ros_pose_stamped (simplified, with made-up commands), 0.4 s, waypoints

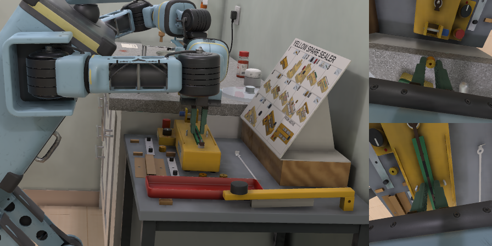R 462 25 81, 0 0 -100, 100 -1 0, 15. L 457 239 157, 0 0 -100, -100 3 0, 19. Base. Camera 217 -1636 536, 12 96 -25, 99 -10 9
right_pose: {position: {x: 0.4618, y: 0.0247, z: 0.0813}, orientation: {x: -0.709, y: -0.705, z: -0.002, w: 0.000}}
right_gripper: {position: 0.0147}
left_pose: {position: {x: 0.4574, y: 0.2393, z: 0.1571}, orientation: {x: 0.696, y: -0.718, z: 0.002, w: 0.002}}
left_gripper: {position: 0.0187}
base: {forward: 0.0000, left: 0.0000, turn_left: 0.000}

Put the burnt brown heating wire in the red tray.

right_pose: {position: {x: 0.4615, y: 0.0249, z: 0.0811}, orientation: {x: -0.706, y: -0.708, z: -0.002, w: 0.001}}
right_gripper: {position: 0.0000}
left_pose: {position: {x: 0.4574, y: 0.2393, z: 0.1572}, orientation: {x: 0.696, y: -0.719, z: 0.002, w: 0.002}}
left_gripper: {position: 0.0139}
